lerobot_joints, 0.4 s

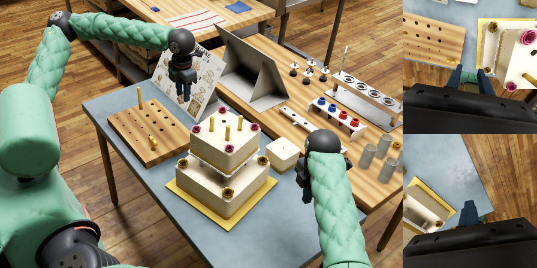R joints 114 62 -103 112 -77 93 -115, 697 -344 265, 0 0 -100, -26 -97 -1, 0. L joints 115 52 -95 118 110 -95 66, 642 208 328, 1 0 -100, -1 -100 0, 36. Torso joints 540. Base. Camera 16 -749 1151, 45 60 -66, 81 -59 1
{"right_j1.pos": 114.4, "right_j2.pos": 61.5, "right_j3.pos": -103.2, "right_j4.pos": 112.3, "right_j5.pos": -76.6, "right_j6.pos": 92.9, "right_j7.pos": -115.2, "right_grip.pos": 0, "left_j1.pos": 115.1, "left_j2.pos": 52.3, "left_j3.pos": -95.2, "left_j4.pos": 118.1, "left_j5.pos": 109.7, "left_j6.pos": -95.4, "left_j7.pos": 65.8, "left_grip.pos": 33, "t1.pos": 539.6, "forward.pos": 0.0, "left.pos": 0.0, "turn_left.pos": 0.0}

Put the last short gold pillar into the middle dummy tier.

{"right_j1.pos": 114.4, "right_j2.pos": 61.5, "right_j3.pos": -103.2, "right_j4.pos": 112.2, "right_j5.pos": -76.6, "right_j6.pos": 92.9, "right_j7.pos": -115.2, "right_grip.pos": 0, "left_j1.pos": 112.9, "left_j2.pos": 62.7, "left_j3.pos": -96.1, "left_j4.pos": 118.9, "left_j5.pos": 105.5, "left_j6.pos": -97.0, "left_j7.pos": 56.3, "left_grip.pos": 33, "t1.pos": 539.1, "forward.pos": 0.0, "left.pos": 0.0, "turn_left.pos": 0.0}
